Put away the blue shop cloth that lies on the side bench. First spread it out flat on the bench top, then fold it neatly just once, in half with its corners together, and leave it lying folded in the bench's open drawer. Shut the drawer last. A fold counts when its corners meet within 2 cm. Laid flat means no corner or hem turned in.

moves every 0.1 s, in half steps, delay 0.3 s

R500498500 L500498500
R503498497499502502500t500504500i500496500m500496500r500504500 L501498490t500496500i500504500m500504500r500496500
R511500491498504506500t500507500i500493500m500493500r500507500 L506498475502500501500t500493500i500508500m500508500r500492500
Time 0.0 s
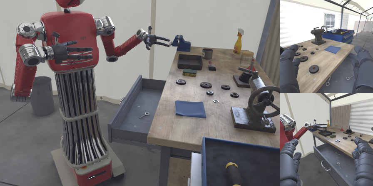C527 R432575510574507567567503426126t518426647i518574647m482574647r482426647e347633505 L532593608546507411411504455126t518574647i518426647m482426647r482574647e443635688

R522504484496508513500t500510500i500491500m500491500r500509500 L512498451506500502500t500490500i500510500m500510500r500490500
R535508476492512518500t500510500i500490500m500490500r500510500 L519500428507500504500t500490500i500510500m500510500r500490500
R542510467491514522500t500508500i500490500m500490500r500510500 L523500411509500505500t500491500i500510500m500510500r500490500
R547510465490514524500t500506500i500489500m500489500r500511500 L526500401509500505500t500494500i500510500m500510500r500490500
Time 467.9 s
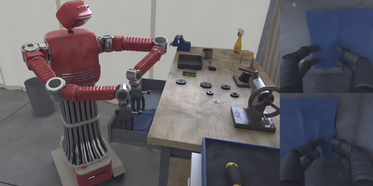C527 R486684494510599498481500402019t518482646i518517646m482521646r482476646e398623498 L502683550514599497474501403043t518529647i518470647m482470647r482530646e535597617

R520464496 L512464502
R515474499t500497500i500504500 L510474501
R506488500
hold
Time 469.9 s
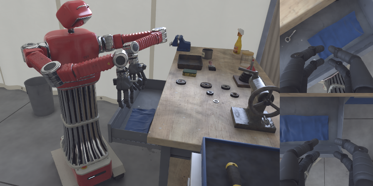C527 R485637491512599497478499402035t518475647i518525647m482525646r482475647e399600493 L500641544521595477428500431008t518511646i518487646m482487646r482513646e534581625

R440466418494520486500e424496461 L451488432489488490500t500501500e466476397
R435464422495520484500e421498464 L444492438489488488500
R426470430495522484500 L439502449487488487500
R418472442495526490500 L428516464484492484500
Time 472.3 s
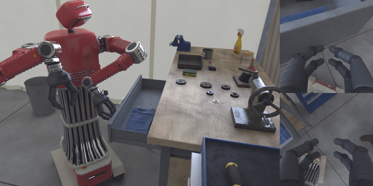C527 R424620454523594474425500434035t518475647i518525647m482525646r482475647e336599473 L461676519556570456438500422009t518513647i518487647m482488647r482513646e496590552

L553500486493496489500
L566500484491494489500i500496502
L573500482490494486500i500495502
L578502481490494486500i500494502
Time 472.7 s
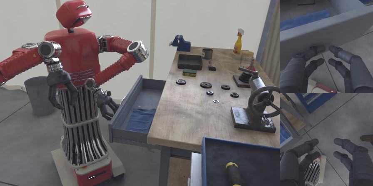C527 R424620454523594474425500434035t518475647i518525647m482525646r482475647e336599473 L467677518558568455438500422006t518513647i518491645m482488647r482513646e499589554

L580502482490494486500i500493503
L577502483490492486500i500493503e517500514
L576502485490492484500i500492503e513502511
L576502485490492484500i500490503e513504511
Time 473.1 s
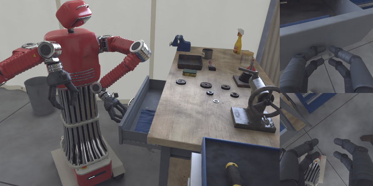C527 R424620454523594474425500434035t518475647i518525647m482525646r482475647e336599473 L481678515565559453441500419006t518513647i518490645m482488647r482513646e503589557

L579502483490492486500i500490504e511506510
R499496502 L579502483492492487500i500488504
L579502483493490489500i500487504
L579502483493488489500i500487504
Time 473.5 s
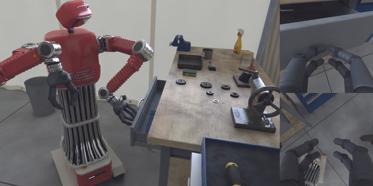C527 R424620454523594474425500434035t518475647i518525647m482525646r482475647e336599473 L496678511573548452445501416005t518513647i518492645m482488647r482513646e506590560

L578502485493488489500i500487504
L576502485495486490500i500487504
L574502484495486490500i500488504
L563502487496490492500i500488504e513522513
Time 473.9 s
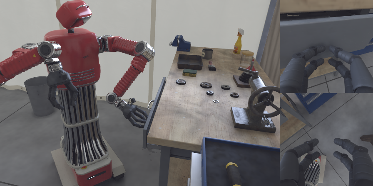C527 R424620454523594474425500434035t518475647i518525647m482525646r482475647e336599473 L512679507580539455451501413007t518513647i518489645m482488647r482513646e508591562

L549502493497492495500e517526518
L528500497i500493502e514518515
L510498501498498499500i500496501
Li500504499
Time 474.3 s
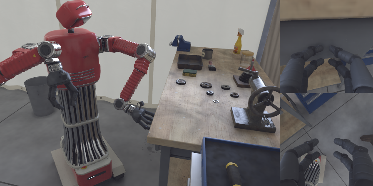C527 R424620454523594474425500434035t518475647i518525647m482525646r482475647e336599473 L527680504586532461458501409013t518513647i518483648m482488647r482513646e510595563

L497496501i500508498
Li500508497
hold
Li500503499
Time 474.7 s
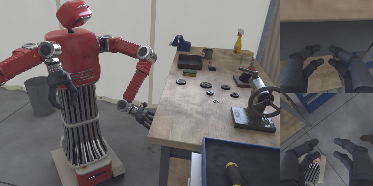C527 R424620454523594474425500434035t518475647i518525647m482525646r482475647e336599473 L531680503587531462460500408018t518513646i518478649m482488647r482513646e512598565

L502496501
L506496500
L509498499
L511498499
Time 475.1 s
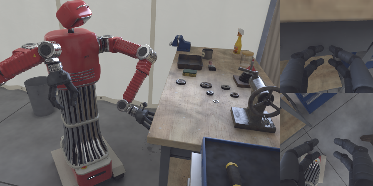C527 R424620454523594474425500434035t518475647i518525647m482525646r482475647e336599473 L530680503587531462460500408011t518513646i518486647m482488647r482513646e512597565

L511496499
L511496497
L511496497
L511498499
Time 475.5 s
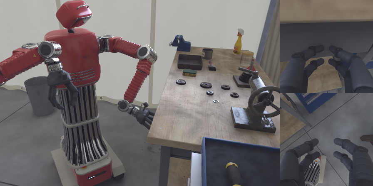C527 R424620454523594474425500434035t518475647i518525647m482525646r482475647e336599473 L532680503587531462460500408010t518513647i518487647m482488647r482513646e512597566

L511496499
L513496498
L500498500i500498502
L498496499
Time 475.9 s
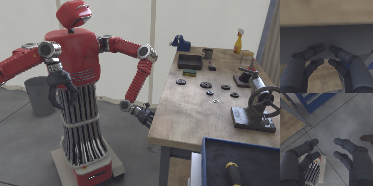C527 R424620454523594474425500434035t518475647i518525647m482525646r482475647e336599473 L534680502587531462460500408009t518513646i518488646m482488647r482513646e512597566

Li500496502
Li500496502
hold
hold
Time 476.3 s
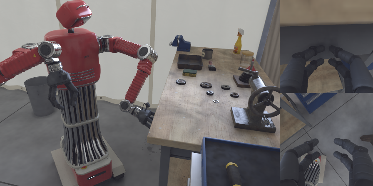C527 R424620454523594474425500434035t518475647i518525647m482525646r482475647e336599473 L534680502588531463461500408008t518513647i518489646m482488647r482513646e512598566

L490490505501502503500i500495502
L476484509504504508500
L455476517506506513500i500498500
L435470525508508515500i500502499
L426466529509510518500
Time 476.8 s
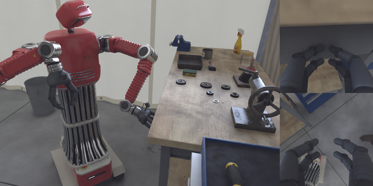C527 R424620454523594474425500434035t518475647i518525647m482525646r482475647e336599473 L534680503587531462460500408010t518513646i518487647m482488647r482513646e513597566

L421464531510510520500
L419462531512510521500e503458511
L418462532512510521500e503454511
L421464529510510520500
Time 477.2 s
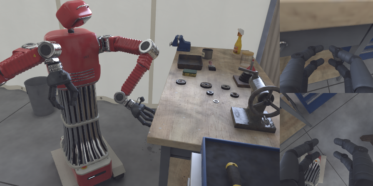C527 R424620454523594474425500434035t518475647i518525647m482525646r482475647e336599473 L521675507581543459454501411011t518513647i518486647m482488647r482513646e515589569

L430470528509508518500
L450474519508506513500
L464482514505504510500
L481490507
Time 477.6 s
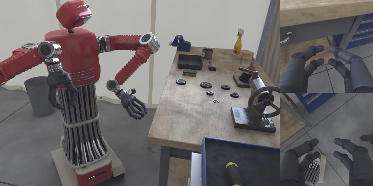C527 R424620454523594474425500434035t518475647i518525647m482525646r482475647e336599473 L504668513570557457448500415010t518513646i518486647m482488647r482513646e516581572

L492496504501500503500
hold
hold
hold
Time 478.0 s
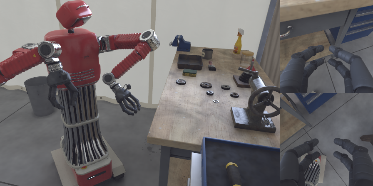C527 R424620454523594474425500434035t518475647i518525647m482525646r482475647e336599473 L496665516564564457445500417010t518513646i518487647m482488647r482513646e516578573

hold
hold
hold
hold
